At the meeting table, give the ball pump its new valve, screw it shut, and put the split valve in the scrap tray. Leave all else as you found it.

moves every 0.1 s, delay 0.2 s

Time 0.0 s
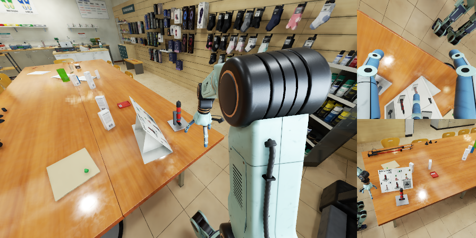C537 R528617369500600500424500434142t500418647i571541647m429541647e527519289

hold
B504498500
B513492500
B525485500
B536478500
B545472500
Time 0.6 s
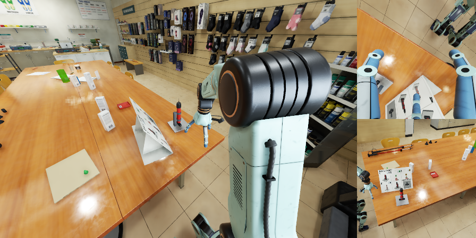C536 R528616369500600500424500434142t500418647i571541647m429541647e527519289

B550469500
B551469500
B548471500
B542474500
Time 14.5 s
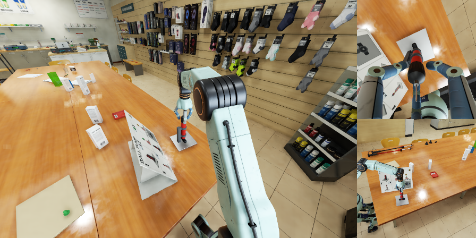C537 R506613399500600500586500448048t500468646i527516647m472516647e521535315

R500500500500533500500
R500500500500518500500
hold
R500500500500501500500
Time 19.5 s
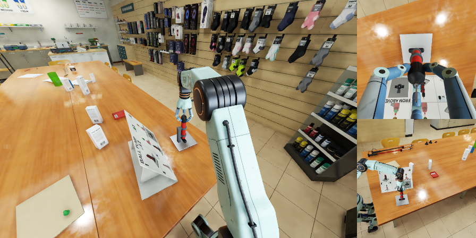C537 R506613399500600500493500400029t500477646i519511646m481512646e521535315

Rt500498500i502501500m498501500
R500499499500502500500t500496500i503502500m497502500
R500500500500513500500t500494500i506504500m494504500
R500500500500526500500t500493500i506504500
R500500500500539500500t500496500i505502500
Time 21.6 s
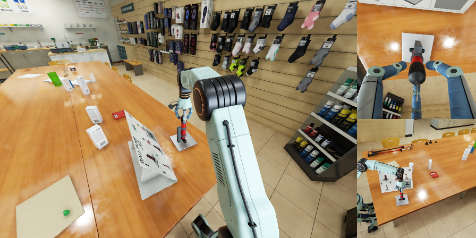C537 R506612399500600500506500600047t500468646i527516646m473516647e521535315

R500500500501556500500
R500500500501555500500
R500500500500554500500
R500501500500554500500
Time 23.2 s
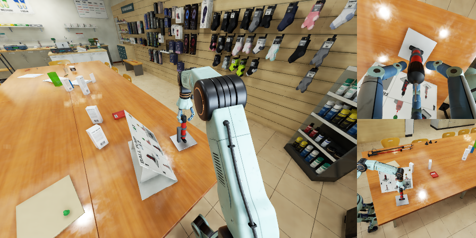C537 R506612399500600500540500408047t500468646i527516646m473516647e521535315

Rt500504500i496498500m504497500
hold
Rt500504500i496498500m504498500
Rt500504500i496498500m504498500
Rt500504500i496498500m504498500
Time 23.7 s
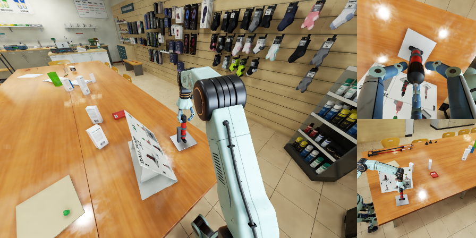C537 R506612399500600500540500408042t500471646i525514647m475514647e521535315

Rt500504500i496498500m504498500
Rt500499500i496498500m504497500
R500500500500497500500i496497500m500500499
R500501500500487500500t500505498i494496497m507496497
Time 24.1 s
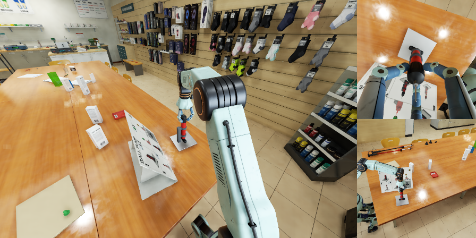C537 R506612399500600500540500408033t500475646i521512647m479512647e521535315

R500501500500475501500t500512496i487492493m514492493
R499500500500461501500i487492493
R499499500500450500500m514493494
R499499500500445500500t500511496i487491493m514493493
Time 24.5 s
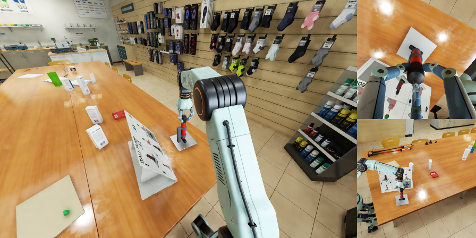C537 R506613399500600500557500418030t500475646i519512646m480511646e521535315

R499499500500444500500t500512495i485490492m516492492
R499499500500446500500t500513495i483489491m518490491
R499499500500445500500t500514494i482488490m519490490
R499498500500445500500
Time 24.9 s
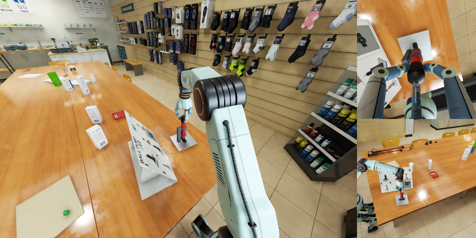C537 R506613399500600500598500481030t500476646i519512646m481511646e521535315

R499498499500446500500
R499499499500445501500
R499499499500444501500
R499499499500444500500
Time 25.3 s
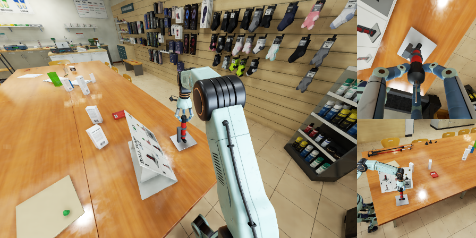C537 R506612399500600500581500559029t500477646i519512646m481511646e521535315

R499499499500446500500
R499499499500445500500
R500499498500445500500
R500499498500446500500
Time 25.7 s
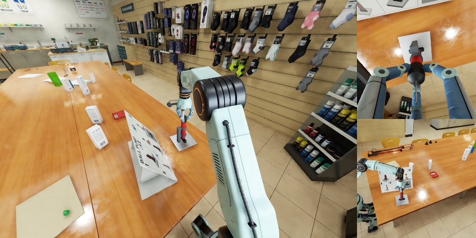C537 R506612399500600500511500599029t500477646i519512646m481511646e521535315

R500499498500445500500
R500499498500445500500
R500499498499445499500
R500499499499445499500
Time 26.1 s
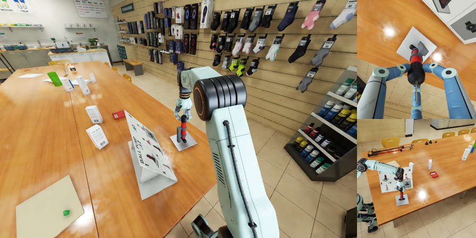C537 R506612399500600500435500576029t500477646i518512646m481511646e521535314

R500499499500445500500
R501498499500445500500
R501498499500445500500
R501498500500446500500
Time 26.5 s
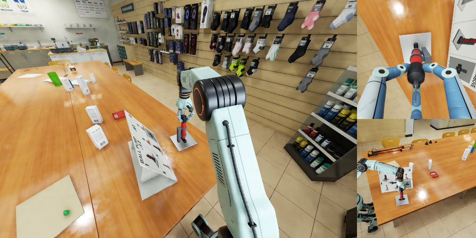C537 R506612399500600500401500514029t500477646i518512646m481511646e521535315

R501498500500445500500
R501498500500445500500m520491489
R501499500500447500500
R501498499501455500500
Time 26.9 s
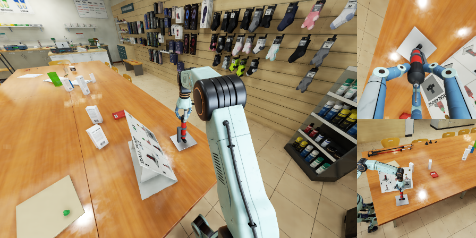C537 R506612399500600500429500430029t500477646i518512646m481511646e521535315

R500498499501467500500
R500498500500482500500
R500498500500494500500
R500498500500499500500
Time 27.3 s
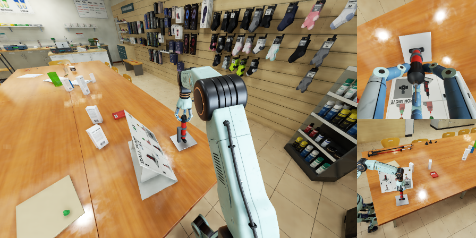C537 R506612399500600501487501401029t500477646i519512646m481511646e521535314

hold
Rt500510496i487491493m515493493
Rt500503499i495497498m505497498
Rt500499500i501500500m499500500
Rt500497500i502501500m497502500
R500499499500503500500t500495500i504502500m496503500
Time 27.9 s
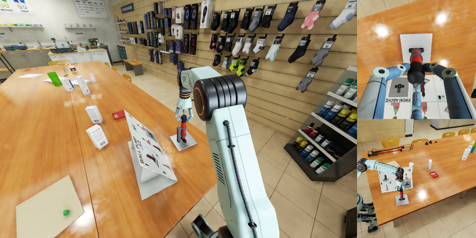C537 R506612399500600500493500400030t500476646i519512646m481512646e521535315

R500500499500513500500t500493500i507504500m493504500
R500501500500525500500t500495500
R500501500500538500500i504502500
R500501500500548500500m499500500
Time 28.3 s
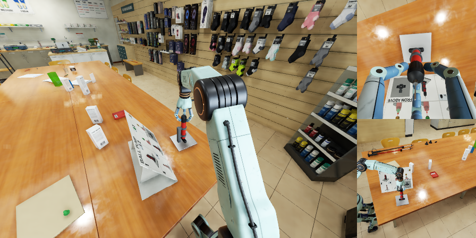C537 R506612399500600500489500401037t500472646i522514647m478514646e521535314

R500500500500552500500
R500500500500553500500
R500500501499554500500
R500500501499554500500
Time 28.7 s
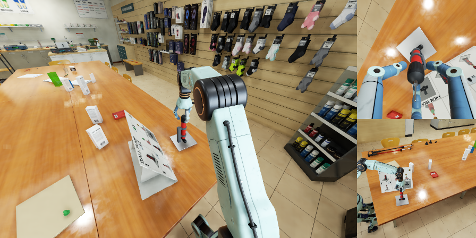C537 R506612399500600501427501432047t500468646i527516647m473516647e521535314

R500500500500555500500
R500500499500554500500
R500500499500553500500
R500500500500554500500
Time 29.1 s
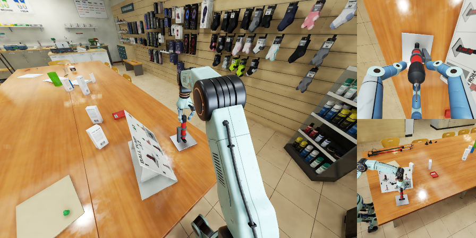C537 R506612399500600500400500507047t500468646i527516647m473516647e521535315

R499500501500554500500
R499501501500552500500
R500501500500544500500
R500500499500533500500
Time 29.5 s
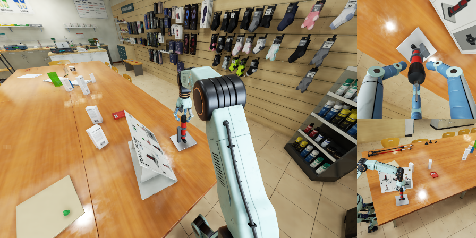C537 R506612399500600500435500576047t500468646i527516647m473516647e521535315

R500500500500518500500
R500500500
hold
hold
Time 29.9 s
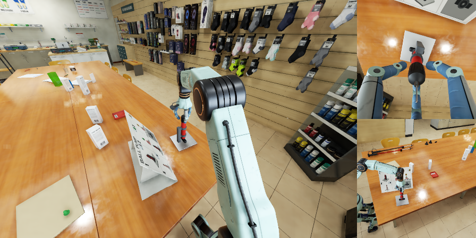C537 R506612399500600500480501598047t500468646i527516647m473516647e521535315

hold
Rt500504500i496497500m504498500
hold
Ri496497500m504498500
Rt500504500i496497500m504497500
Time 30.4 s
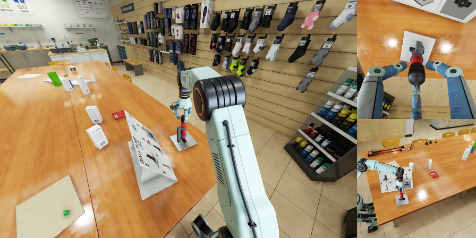C537 R506612399500600499480501598044t500470646i526515647m474515647e521535315

Rt500504500i496497500m504497500
Ri496497500m502499500
Rt500504501i498499500m500500499
R500500500500498500500t500504501i500500499
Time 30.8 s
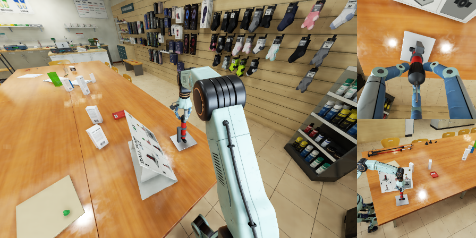C537 R506612399500600500480501598035t500474646i522512647m477513647e521535315

R500500500500487500500t500501499i495498498m505497498
R500500501500475500500t500506497i488493495m513493496
R501500501500461500500t500512494i481489491m519489492
R501500500500451500500t500515494i481488490m520490491
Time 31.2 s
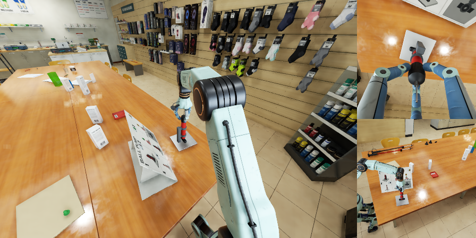C537 R506612399500600500467501594033t500476647i520512646m477512646e521535315

R501499500500448500500t500514493m519492491
R501499500500447500500
R500499500500447500500
R500499500500445500500t500513494
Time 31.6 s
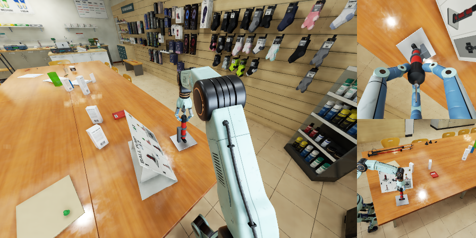C537 R506612399500600500413500550029t500478646i519511646m479511646e521535315

R500499500500445500500
R500499500500446500500
R500499500500447500500
R500499500500446500500
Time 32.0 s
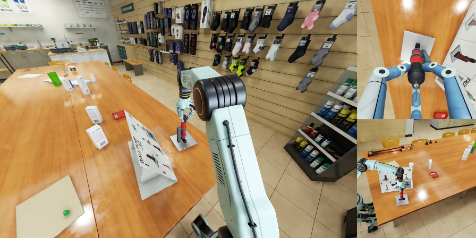C537 R506612399500600500404500471029t500477646i519511646m479511646e521535315

R500498499500446500500
R500497499500448500500
R501497500500456500500
R501497500500468500500
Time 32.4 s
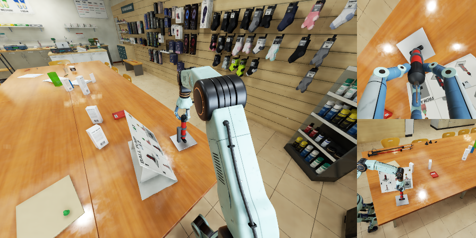C537 R506611399500600500454500411029t500477646i519511646m480511646e521535315

R500499499500482500500i482488490m519492491
hold
R500500500
R500500500500500500500
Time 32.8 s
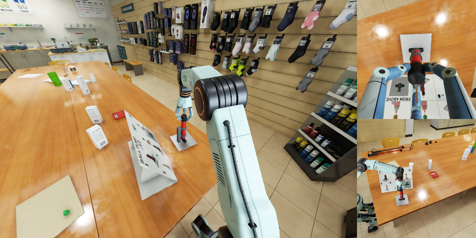C537 R506610399500600500493500400029t500477646i519511646m480511646e521535314

hold
R500499500
R500495500
R500491500
R500485500
